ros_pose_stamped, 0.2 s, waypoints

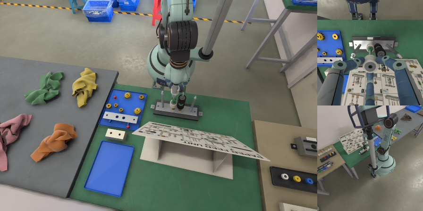R 260 62 967, 0 0 -100, 50 87 0, 31, tips 0 -23 147, 21 12 147, -20 11 147. Base. Camera 626 71 1484, -47 -11 -88, -18 98 -3
pose: {position: {x: 0.2600, y: 0.0622, z: 0.9670}, orientation: {x: 0.259, y: 0.966, z: 0.001, w: 0.000}}
gripper: {position: 0.0308}
thumb: {thumb_x: 0.0000, thumb_y: -0.0230, thumb_z: 0.1469}
index: {index_x: 0.0209, index_y: 0.0119, index_z: 0.1470}
middle: {middle_x: -0.0201, middle_y: 0.0115, middle_z: 0.1465}
base: {forward: 0.0000, left: 0.0000, turn_left: 0.000}

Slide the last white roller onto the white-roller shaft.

pose: {position: {x: 0.2600, y: 0.0622, z: 0.9270}, orientation: {x: 0.257, y: 0.966, z: 0.001, w: 0.000}}
gripper: {position: 0.0159}
thumb: {thumb_x: 0.0000, thumb_y: -0.0162, thumb_z: 0.1446}
index: {index_x: 0.0105, index_y: 0.0059, index_z: 0.1425}
middle: {middle_x: -0.0116, middle_y: 0.0070, middle_z: 0.1431}
base: {forward: 0.0001, left: -0.0001, turn_left: 0.000}
